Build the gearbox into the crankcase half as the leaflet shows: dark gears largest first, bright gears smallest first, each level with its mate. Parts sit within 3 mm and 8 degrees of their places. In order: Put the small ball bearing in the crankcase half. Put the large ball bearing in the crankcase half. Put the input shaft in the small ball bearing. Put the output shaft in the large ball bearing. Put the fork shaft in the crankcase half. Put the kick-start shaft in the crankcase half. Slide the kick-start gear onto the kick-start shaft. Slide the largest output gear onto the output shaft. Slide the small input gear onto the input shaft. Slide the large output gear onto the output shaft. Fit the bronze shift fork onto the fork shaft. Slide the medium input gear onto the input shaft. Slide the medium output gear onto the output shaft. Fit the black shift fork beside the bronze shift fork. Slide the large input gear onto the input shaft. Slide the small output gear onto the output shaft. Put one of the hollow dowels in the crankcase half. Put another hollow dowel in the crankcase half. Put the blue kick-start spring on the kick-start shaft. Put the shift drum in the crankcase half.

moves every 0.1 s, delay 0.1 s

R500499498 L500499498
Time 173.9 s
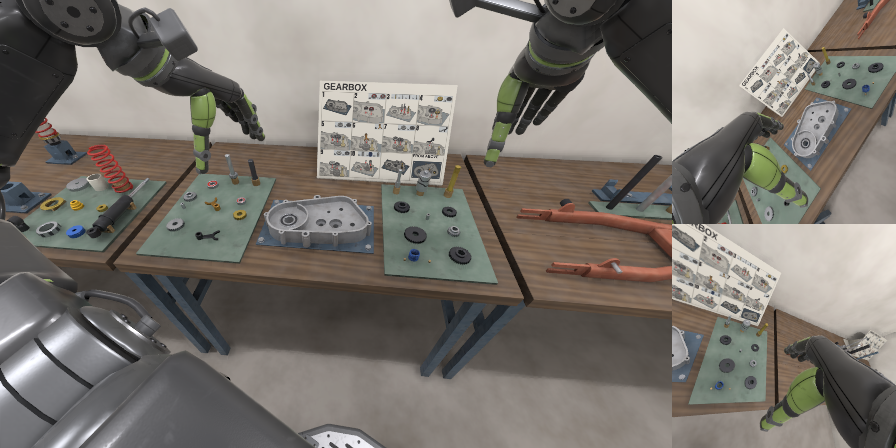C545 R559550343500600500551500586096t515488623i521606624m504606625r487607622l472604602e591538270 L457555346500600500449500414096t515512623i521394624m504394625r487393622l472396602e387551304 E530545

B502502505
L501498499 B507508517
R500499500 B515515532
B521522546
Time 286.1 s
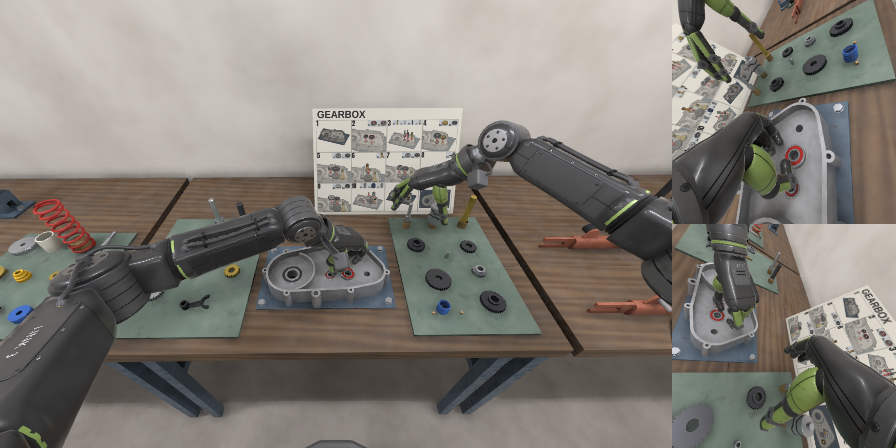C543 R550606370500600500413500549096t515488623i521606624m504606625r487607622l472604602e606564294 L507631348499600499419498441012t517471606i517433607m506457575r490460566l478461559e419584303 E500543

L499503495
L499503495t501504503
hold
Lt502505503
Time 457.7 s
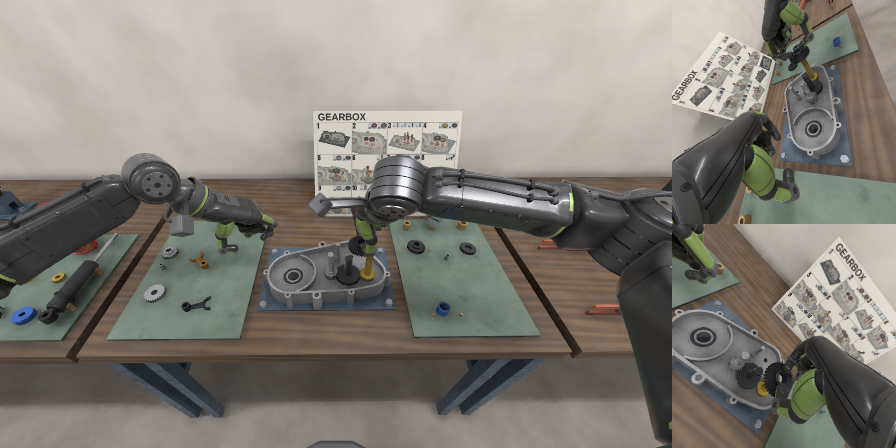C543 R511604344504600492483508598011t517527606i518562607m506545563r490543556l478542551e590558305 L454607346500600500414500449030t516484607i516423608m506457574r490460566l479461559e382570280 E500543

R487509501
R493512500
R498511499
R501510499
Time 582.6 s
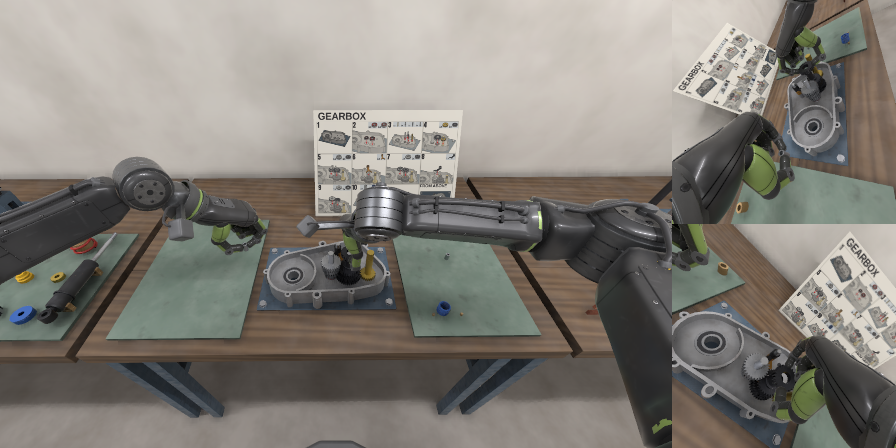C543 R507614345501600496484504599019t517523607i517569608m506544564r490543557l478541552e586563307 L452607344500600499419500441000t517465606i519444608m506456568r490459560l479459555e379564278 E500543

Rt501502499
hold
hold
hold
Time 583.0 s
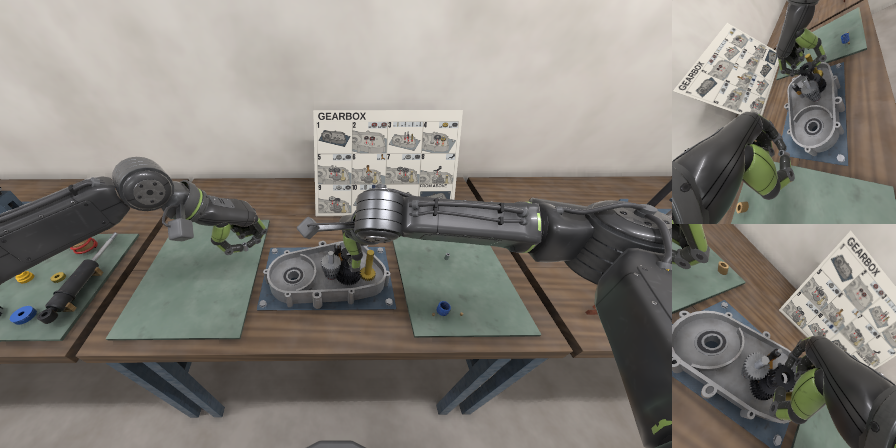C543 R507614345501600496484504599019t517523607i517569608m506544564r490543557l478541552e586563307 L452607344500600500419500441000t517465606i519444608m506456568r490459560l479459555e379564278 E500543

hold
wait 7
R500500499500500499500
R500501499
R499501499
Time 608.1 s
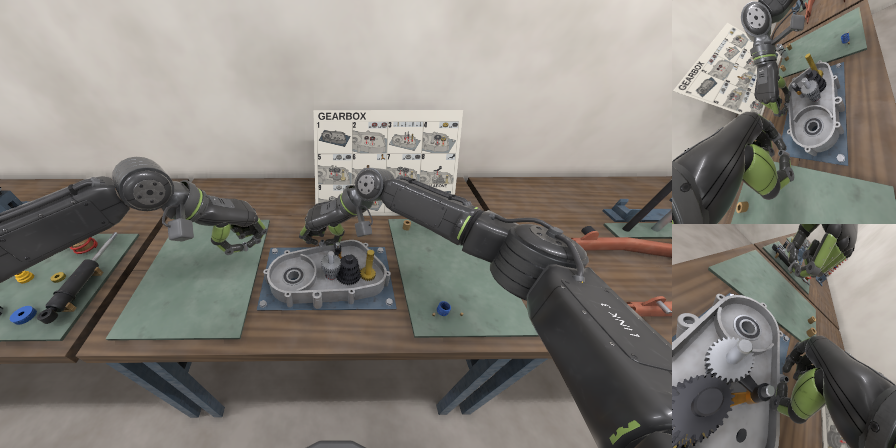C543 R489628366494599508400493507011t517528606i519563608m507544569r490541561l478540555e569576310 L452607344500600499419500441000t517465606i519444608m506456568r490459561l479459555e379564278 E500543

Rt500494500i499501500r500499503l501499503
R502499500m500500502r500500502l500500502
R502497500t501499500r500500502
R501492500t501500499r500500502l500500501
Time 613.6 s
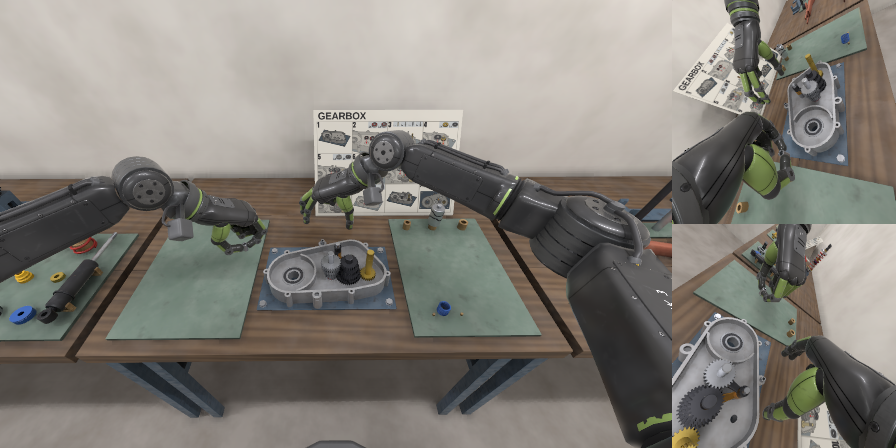C543 R496605364495600508403494522084t515499625i524596626m506600625r490540566l479539560e580563309 L452607344500600500419500441000t518465606i519444608m506456568r490459561l479459555e379564278 E500543

R526495484498516500500t500506500i500495500m500490500 Le501502501
R526498483498516500500i500495500m500495500
R524500483498515500500t500504500i500490500m500491500
R525498484499516500500t500504500i500495500m500495500
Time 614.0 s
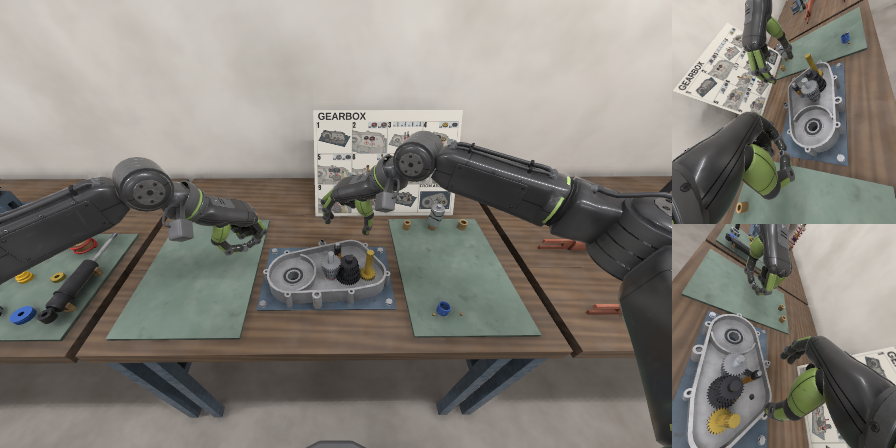C543 R506603358497600507410494544070t515505624i524590625m506590625r490540566l479539560e593559304 L452607344500600499419500441000t518465606i519444608m506456568r490459561l479459555e379564278 E500543

R527497484499516500500t500510500i500495500m500490500e524492484
R527497484498516500500t500510500i500495500m500495500
R526497484498515500500t500504500m500495500
R526497483498515500500t500503500i500496500m500497500
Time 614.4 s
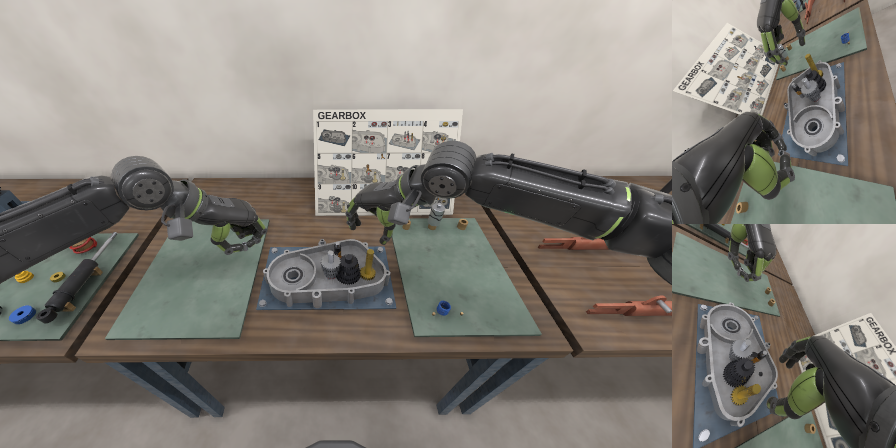C543 R518602351498600506424495565052t515514624i524582625m506580625r490540566l479539560e604556297 L452607344500600499419500441000t518465606i519444608m506456568r490459561l479459555e379564278 E500543

R525497483498516500500t500503500i500498500m500497500r500500499l500500499
R524497482499516500500t500502500i500498500r500500499l501500500
R523498482499516500500t500503500i500497500m500498500l500500499
R524501483498516500500t500499500i500499500m500500499r500500501l500500501
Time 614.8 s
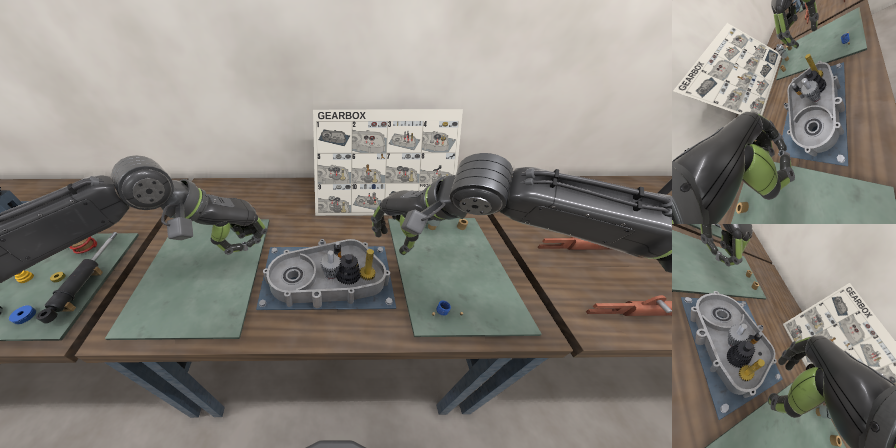C543 R529601344499600504442496581046t515517624i524578626m506577625r490540566l479539559e613555289 L452607344500600500419500441000t518465606i519444608m506456568r490459561l479459555e379564278 E500543

R526504483498515500500t500499500m500501500l500500501
R528510481498514499500i500501500m500501500l501500500e515501479
R528516480498513499500
R528521480499512500500
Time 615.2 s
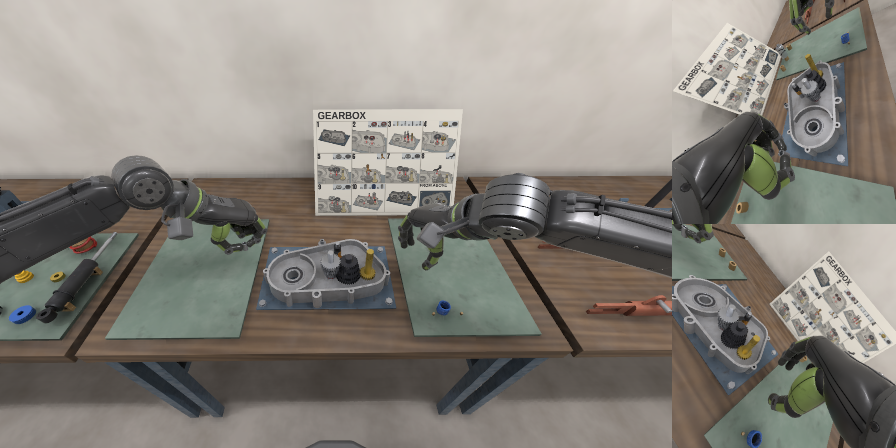C543 R540603337500600502462498593046t515516625i524577626m506577625r490540566l479539560e620556280 L452607344500600499419500441000t518465606i519444608m506456568r490459561l479459555e379564278 E500543

R528524480499512500500
R525527483499511500500
R521529487499509500500
R514527491499505499500
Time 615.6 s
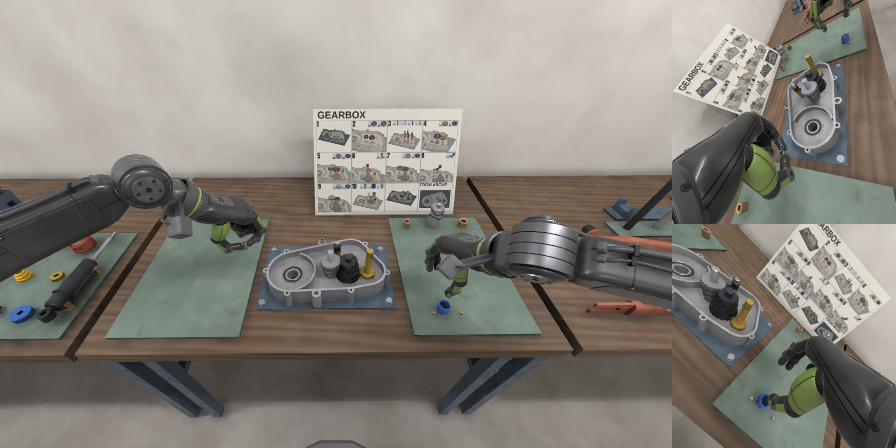C543 R554615328500600501480499598046t515516625i524577626m506577625r490540566l479539560e627560267 L454607344500600500419500442000t518465606i519444608m506456568r490459561l479459555e381565278 E500543

R507521495
R503515497500500500500
R501510498
hold
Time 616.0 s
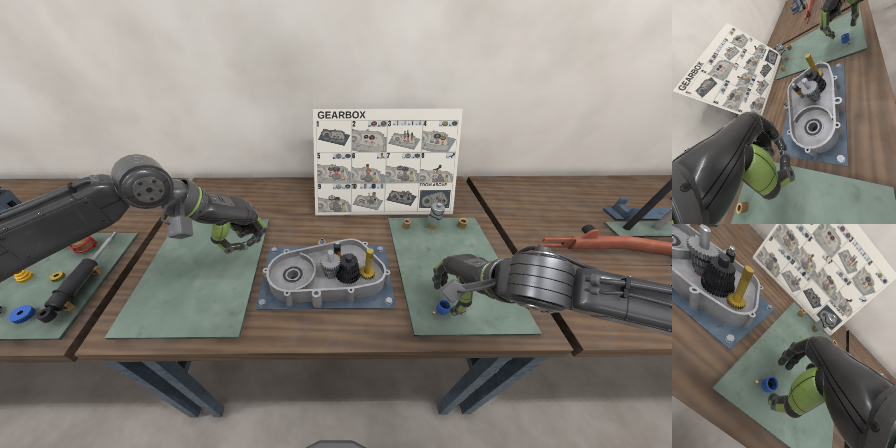C543 R558625325500600500485500599046t515516625i524577626m506577625r490540566l479539560e629563264 L454607344500600499419500442000t518465606i519444608m506456568r490459561l479459555e381565278 E500543

R500500499
R500499499
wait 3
R499500499e499497502
hold
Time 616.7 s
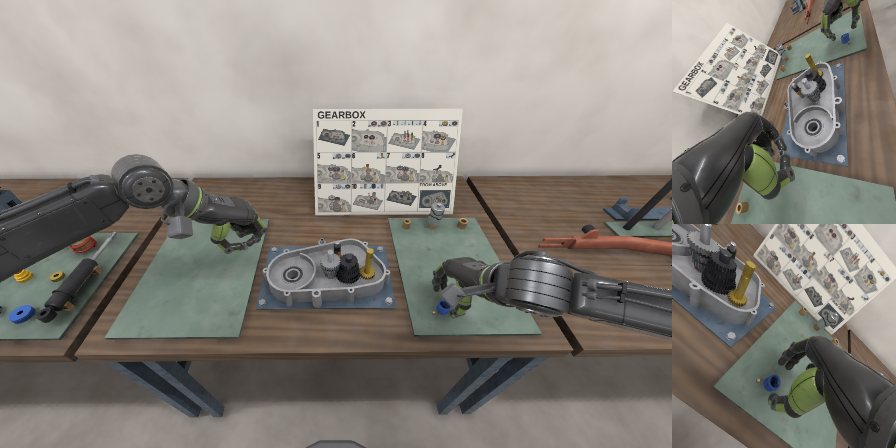C543 R559626325500600500485500599046t515516625i524577626m506577625r490540566l479539560e629564264 L454607344500600499419500442000t518465606i519444608m506456568r490459561l479459555e381565278 E500543

hold
hold
hold
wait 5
R500503498
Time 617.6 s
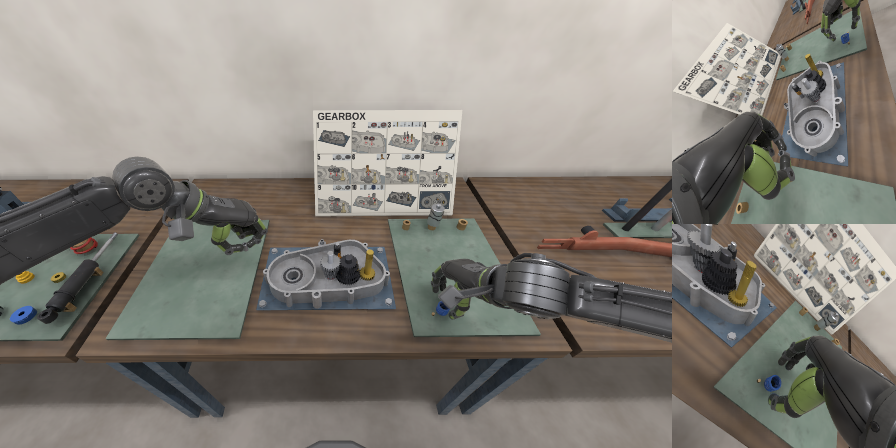C543 R556626326500600500484500599046t515516625i524577626m506577625r490540566l479539560e627563266 L452607344500600500419500441000t518465606i519444608m506456568r490459561l479459555e379564278 E500543

R500507497
R500509497
R500509498t500501500i500499500
R501508499t500506500i500497500m500498500r500500499l500500499
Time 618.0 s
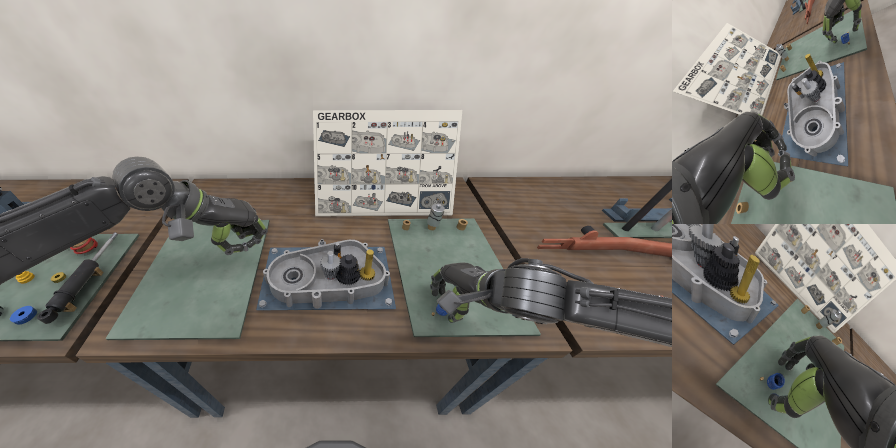C543 R556629325500600500484500599046t515516625i524577626m506577625r490540566l479539560e627564266 L452607344500600500419500441000t518465606i519444608m506456568r490459561l479459555e379564278 E500543

R501505499t500501500i500499500m500499500l499500500
R500502499t500505499i500497499m500497499
Rt500499500i500500499m500499500
Ri500501500r500500501
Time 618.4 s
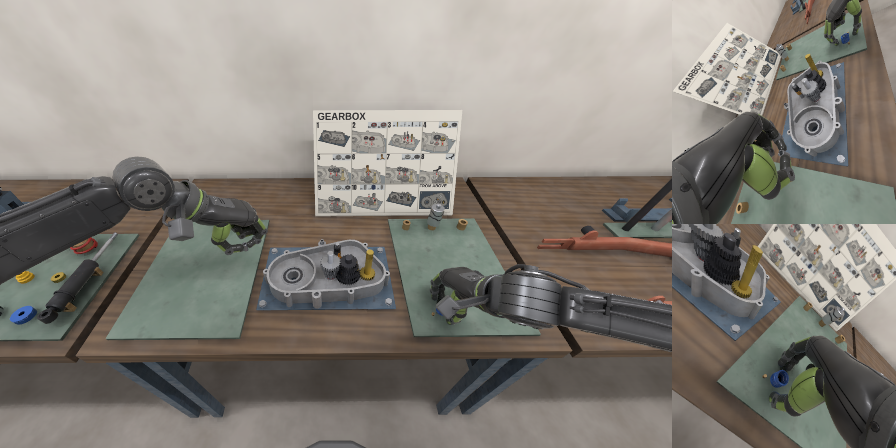C543 R557632325500600500484500599041t515520624i524575625m506576625r490540566l478539559e627565266 L452607344500600500419500441000t518465606i519444608m506456568r490459561l479459555e379564278 E500543

Rt500499500l501500500
R500500499t500505500i500498501m500499500r500500499l501500499
Rt500505500i500496500m500496500r500501500l501500500
Rt500504500i500495500m500495500r500501500
Rt500504500i500495500m500495500r500500501l500500501
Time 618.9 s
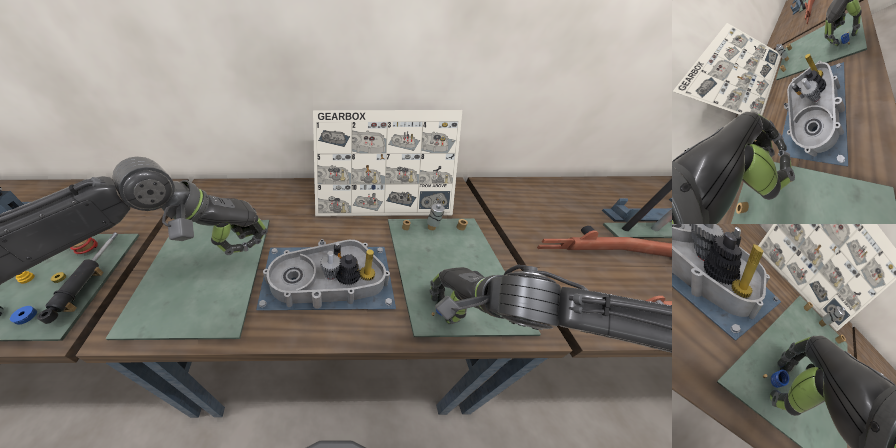C543 R557632325500600500484500599036t515523624i524573626m506574625r490540566l479539559e627565266 L452607344500600500419500441000t518465606i519444608m506456568r490459561l479459555e379564278 E500543

Rt500504500i500495500m500495500
Rt500504500i500495500m500495500
Rt500504500i500495500m500495500
Rt500504500i500495500m500495500
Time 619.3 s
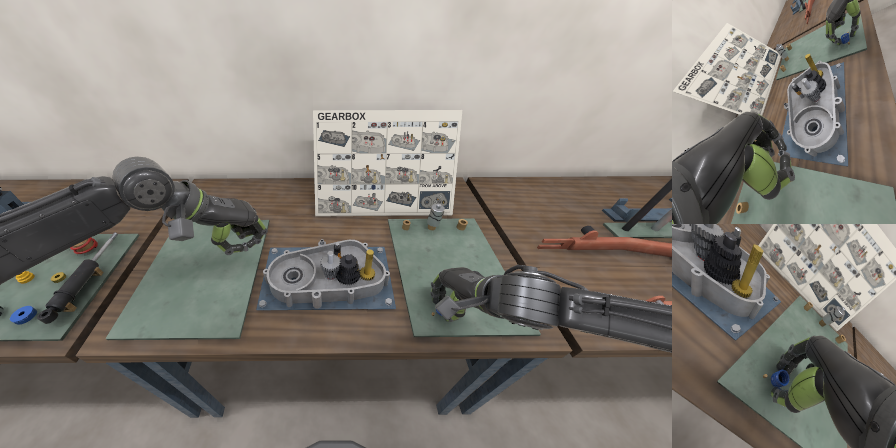C543 R557632325500600500484500599025t515527624i524567625m506567625r490540567l479539560e627565266 L452607344500600500419500441000t518465606i519444608m506456568r490459561l479459555e379564278 E500543

Rt500504500i500495500m500495500
Rt500501500i500499500m500499500
Rt500505498i500498499m500499499r500500499l500500499
Rt501510497i499496498m500497498r500500497l500500497
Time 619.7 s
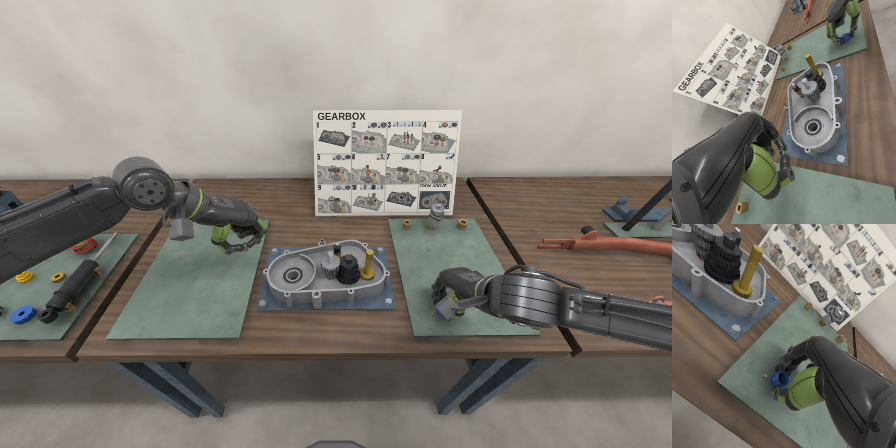C543 R557632325500600500484500599020t515528625i524564626m506563626r490540567l479539560e627565266 L452607344500600500419500441000t518465606i519444608m506456568r490459561l479459555e379564278 E500543

Rl501500497
Ri499495499m500496499r500500497 Li500503498
Rt500508498r500500497l501500497
R500497499r500500497
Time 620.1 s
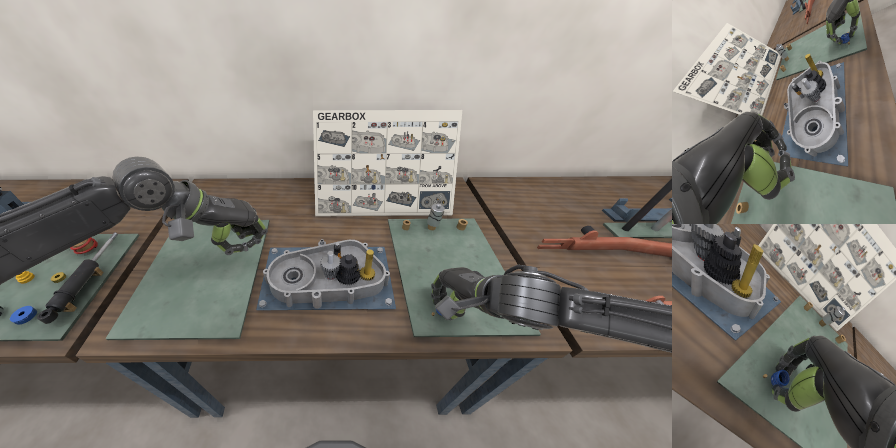C543 R557632325500600500484500599018t515530624i524564625m506563625r490540563l479539557e627565266 L452607344500600500419500441000t518465606i519445608m506456568r490459561l479459555e379564278 E500543

R500495499r500500497l500500498
R499492499r500500497l500500498
R499490499
R500489500r500501497l500501498
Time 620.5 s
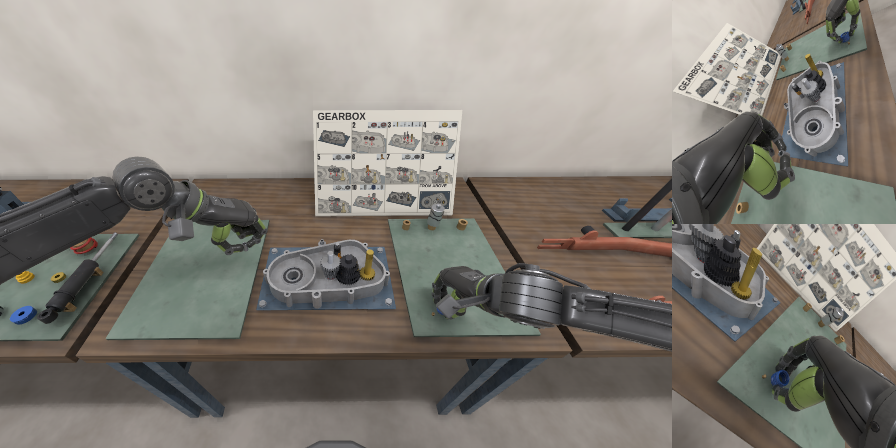C543 R556631325500600500484500599018t515530624i524563626m506563625r490540560l479539554e627565266 L452607344500600500419500441000t518466606i519445608m506456568r490459561l479459555e379564278 E500543

R501490500
R500493499
hold
Rr499501499l500501499
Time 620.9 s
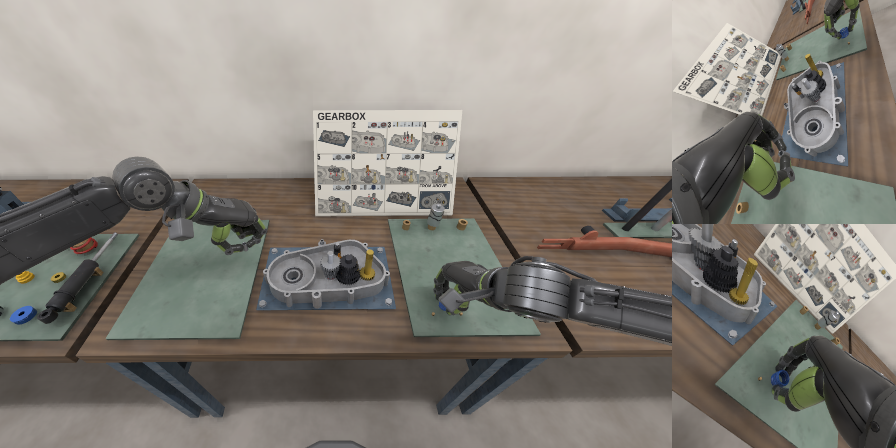C543 R557627325500600500484500599018t515530624i524563626m506563625r490541557l479540552e627564265 L452607344500600500419500441000t518466606i519445608m506456568r490459561l479459555e379564278 E500543

hold
hold
Rm500496498r500502499l500501500
hold
hold
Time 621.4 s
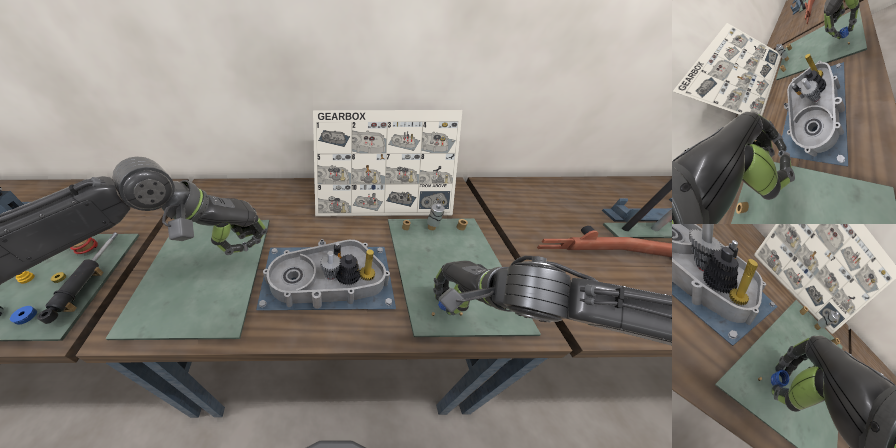C543 R557627325500600500484500599018t515530624i524563626m506563625r490542556l478542551e627564265 L452607344500600500419500441000t518466606i519445608m506456568r490459561l479459555e379564278 E500543

hold
L502499498501496500500
L505500497501492500500
L509500496500489500500
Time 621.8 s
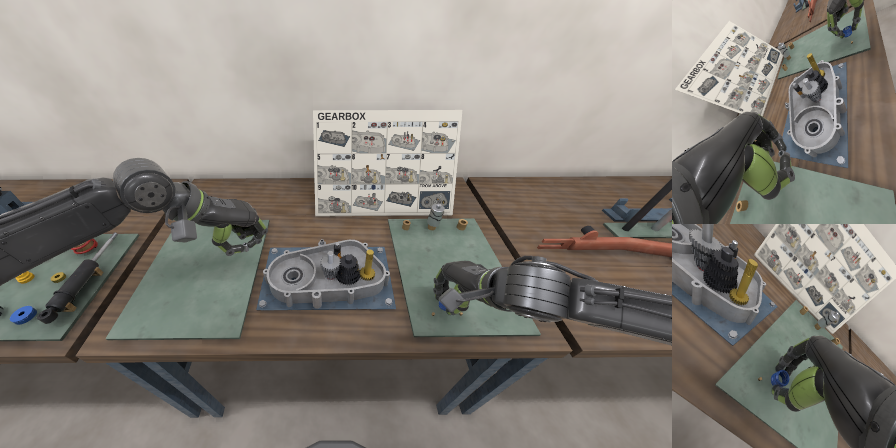C543 R556627325500600500484500599018t515530624i524563626m506563625r490543556l478542551e627564265 L453607344500600500421500438000t518466606i519445608m506456568r490459561l479459555e379564278 E500543

L512499495500486500500
L513499494501484500500
L513499494501483500500
L513499494500483500500
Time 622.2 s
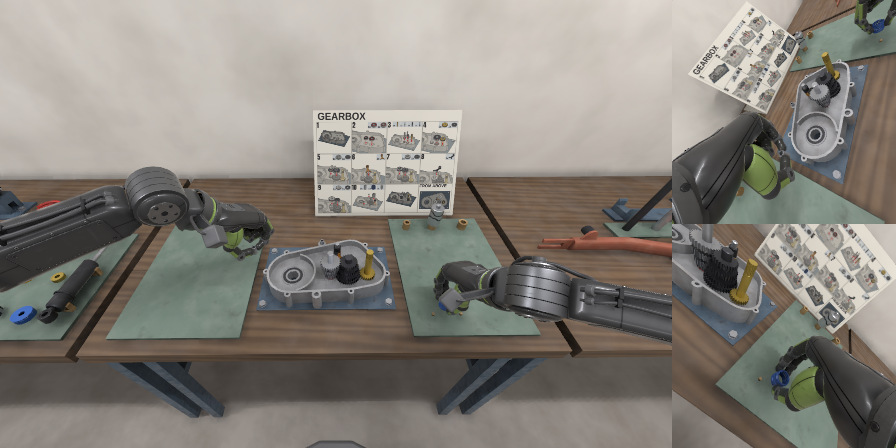C543 R556627325500600500484500599018t515530624i524563626m506563625r490543556l478542551e627564265 L458607342500600501437501422000t518466606i519445608m506456568r490459561l479459555e380564279 E500543

L513499494500484500500
L512499494501484500500t500496499i501503498m500500499r499500499
L512499493501484500500i501504498l500500499
L513499493501484500500t500496498m500500498r500499498
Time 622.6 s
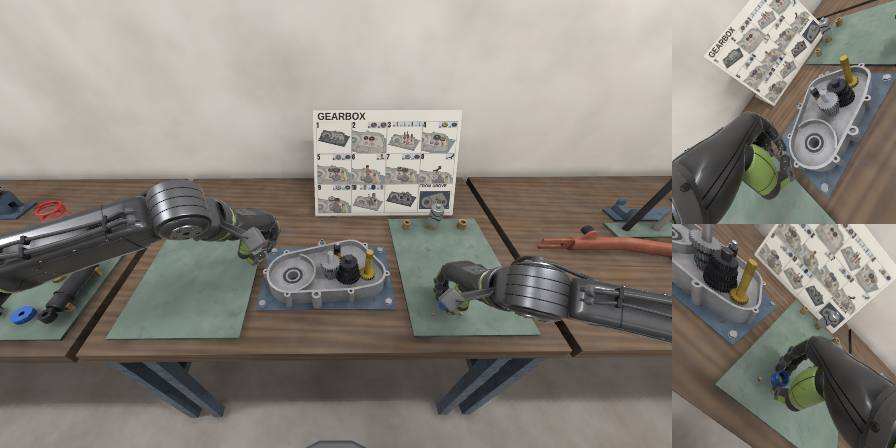C543 R556627325500600500484500599018t515530624i524563626m506563625r490543556l478542551e627564265 L463607340500600501458501409000t518465606i519445608m507456567r490459560l479459555e383565283 E500543

L513499493500483500500l500500499
L513499493500483500500l500500499
L512499493501484500500m500499499r500500499e518499518
Re500499501 L512499493501484500500l500500499
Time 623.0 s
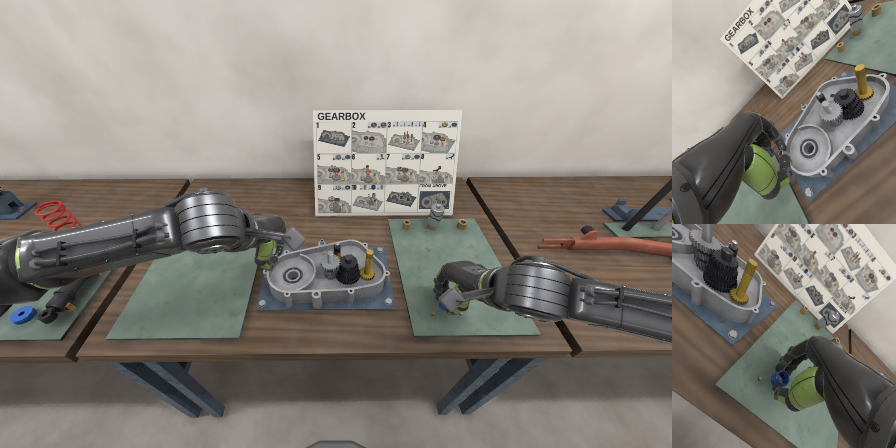C543 R556627325500600500484500599018t515530624i524563626m506563625r490543556l478542551e627564265 L469607337500600502483502402000t517465606i519445608m507456566r490458559l478459553e390567291 E500543

L512498493500484500500
L512498494500484500500
L513499495500484500500
L514501494500484500500
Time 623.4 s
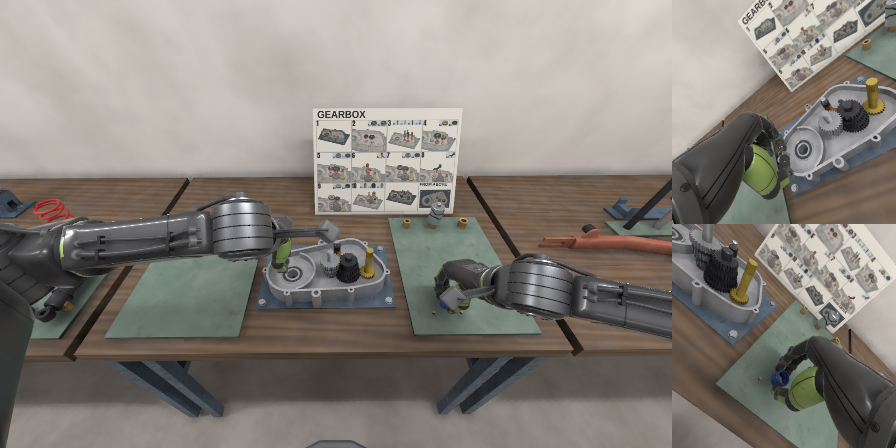C543 R558627324500600500485500599018t515530624i524563626m506563625r490543556l478542551e629563264 L477607334500600503507503400000t517465606i519445608m507455565r490458558l478459553e401567298 E500543

L515504493501484501500e530499516
Re500500500 L516509491501483501500t500498499i500503498e532496516
L517514491500484500500i500502499m500501501r500500501l501500501e532496515
L516521491500487500500m500501502e529497512
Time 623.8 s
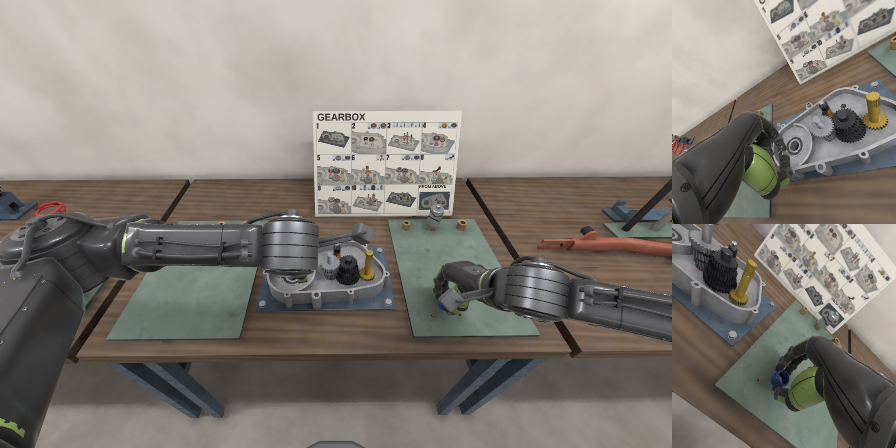C543 R556628325500600500484500599018t515530624i524563626m506563625r490543556l478542551e627563265 L482611332498600503532503405000t517465606i519445608m507455565r490458558l478459553e412567306 E500543

L514523493500490500500r500500502l501500502e525494509
L508523496500494500500m500500502e517494506
L503519499e508494503
L501514500e504495502
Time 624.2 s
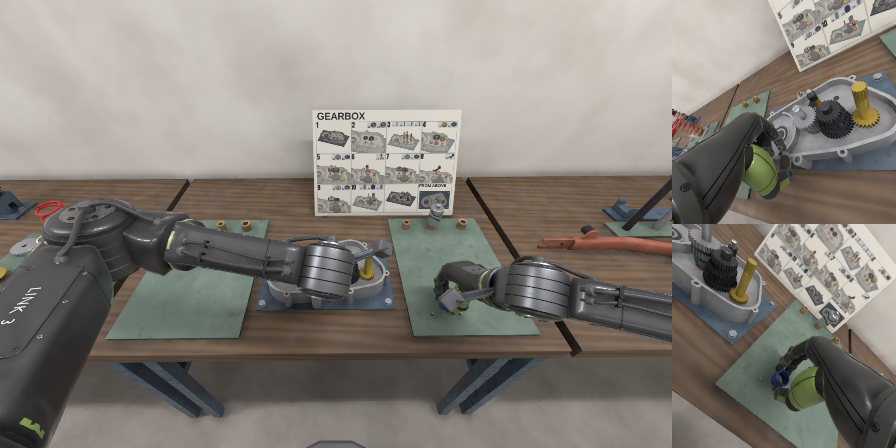C543 R556627325500600500484500599018t515530624i524563626m506563625r490543556l478542551e627563265 L487621330498600503544504410000t517465606i519445608m507456567r490458560l479459555e423565310 E500543

L501509500
L500505499e501499501
hold
hold
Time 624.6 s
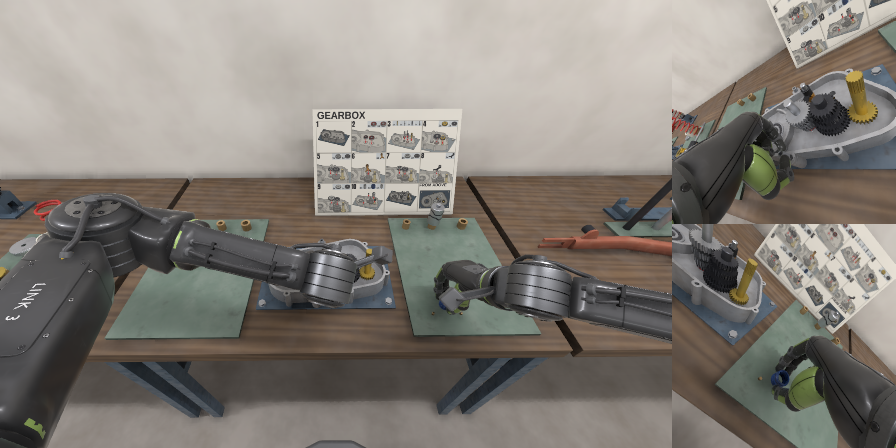C543 R556626325500600500484500599018t515530624i524563626m506563625r490543556l478542551e627563265 L487624330498600503544504410000t517465606i519445608m507456568r490458560l479459555e424563311 E500543

hold
hold
hold
L498499499
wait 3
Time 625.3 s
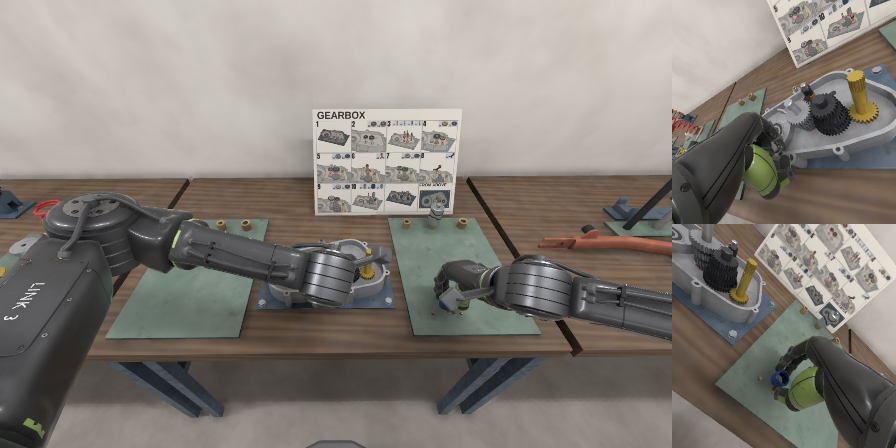C543 R558627324500600500485500599018t515530624i524563626m506563625r490543556l478542551e628564264 L489625329498600503543504410000t517465606i519445608m507456568r490458560l479459555e426564310 E500543

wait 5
L499501498
L500502498
L500502498
L500502498
hold
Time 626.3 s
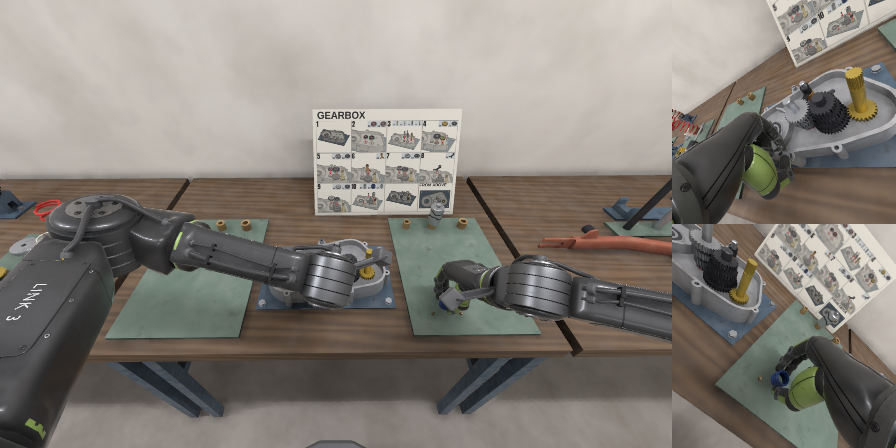C543 R558627324500600500485500599018t515530624i524563626m506563625r490543556l478542551e628564264 L489626329498600503543504410000t517465606i519445608m507456568r490458560l479459555e426565310 E500543

hold
Rt501508498
hold
hold
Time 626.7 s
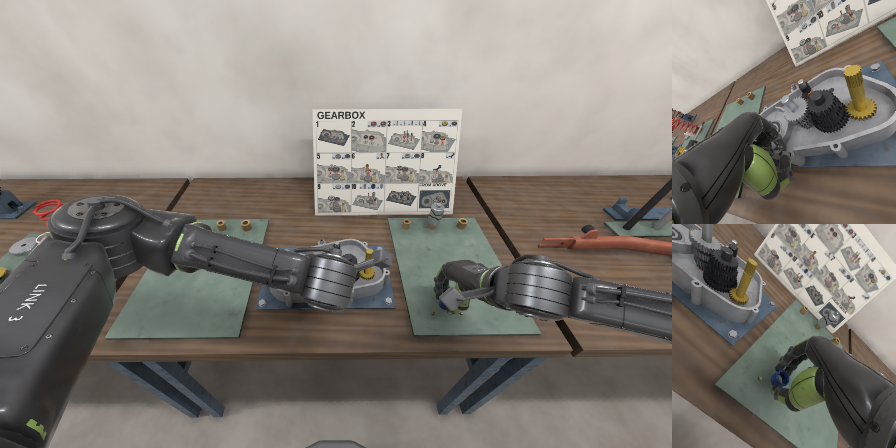C543 R558627324500600500485500599018t515530624i524563626m506563625r490543556l478542551e628564264 L489626329498600503543504410000t517465606i519445608m507456568r490458560l479459555e426565310 E500543

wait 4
L500500500
L500500501
L499501500t501498500
hold
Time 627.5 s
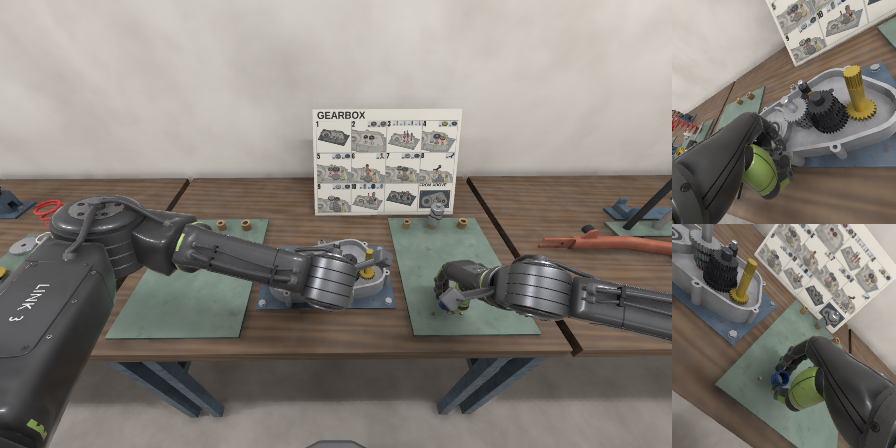C543 R558627324500600500485500599018t516530624i524563626m506563625r490543556l478542551e628564264 L490626329498600503543504410000t517465606i519445608m507456568r490458560l479459555e427565310 E500543

L499501499
hold
L500501499
hold
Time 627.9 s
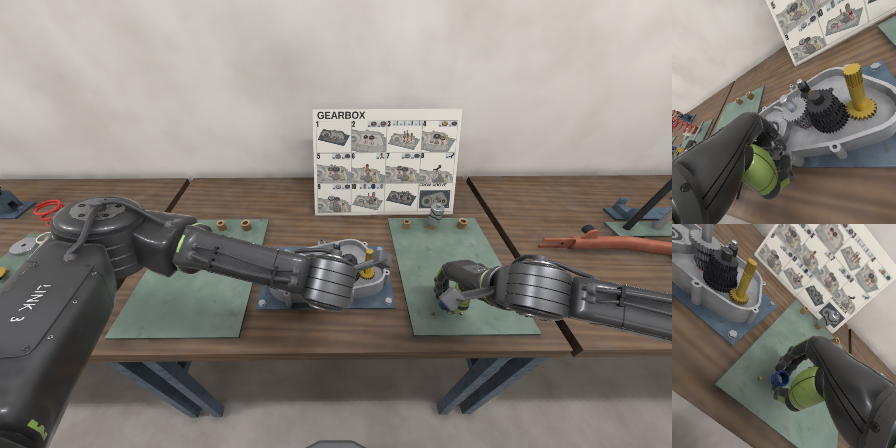C543 R558627324500600500485500599018t516530624i524563626m506563625r490543556l478542551e628564264 L490627329498600503543504410000t518465607i519445608m507456568r490458560l479459555e426566310 E500543

hold
L499499499
hold
hold
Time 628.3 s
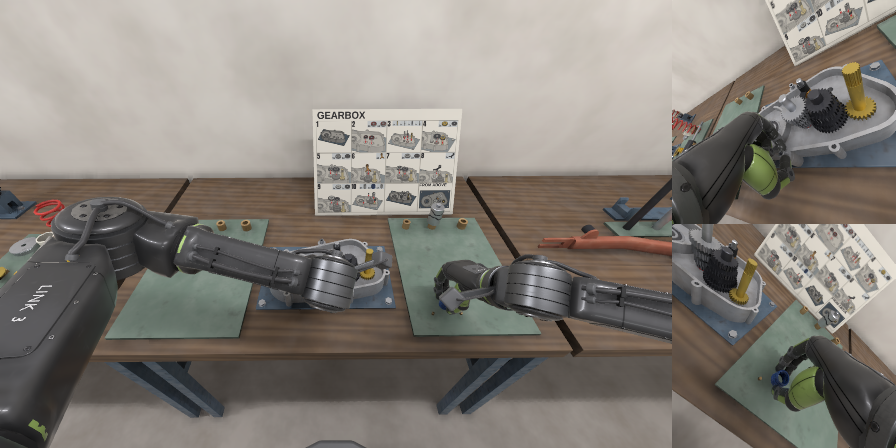C543 R558627324500600500485500599018t516530624i524563626m506563625r490543556l478542551e628564264 L490627329498600503543504410000t518465607i519445608m507456568r490458560l479459555e427566310 E500543

hold
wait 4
L499500499
L498501499
L498501499
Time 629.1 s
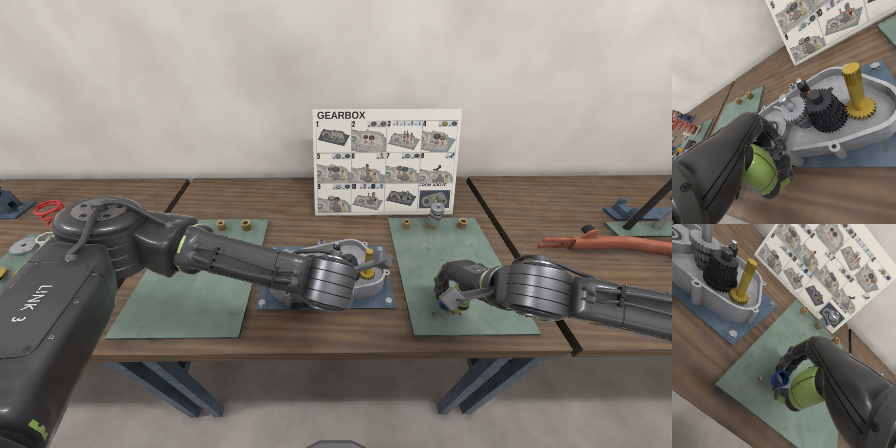C543 R558627324500600500485500599018t516530624i524563626m506563625r490543556l478542551e628564264 L490628329498600503543504410000t518465607i519445608m507456568r490458560l479459555e427566310 E500543

hold
hold
Lt500499499i500501499
Lt500501500i500501500
Lt500502500i500498500
